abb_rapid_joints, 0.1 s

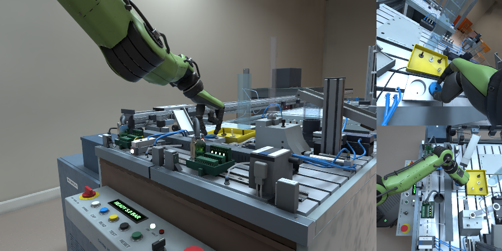R joints 15 34 73 -73 63, 503 -511 833, 0 0 -100, 38 -93 0, 11, tips 16 29 123, 16 66 125, 6 43 64, -10 42 57. Torso joints 768. Camera -303 -473 980, 99 4 -15, 4 -100 -3
MoveAbsJ [15.2,33.9,73.5,-73.1,63.4], vmax, fine, tool0;
g_MoveTo 11.3;
Set_thumb [16.0,28.6,123.5];
Set_index [16.0,66.5,124.6];
Set_middle [6.4,43.4,63.8];
Set_ring [-9.9,41.5,56.6];
Set_torso [767.8];

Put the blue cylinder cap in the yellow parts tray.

MoveAbsJ [15.4,34.1,74.6,-74.9,64.1], vmax, fine, tool0;
g_MoveTo 0.0;
Set_thumb [16.0,33.6,122.5];
Set_index [15.8,62.4,123.8];
Set_middle [6.4,44.4,64.1];
Set_ring [-9.9,42.4,56.8];
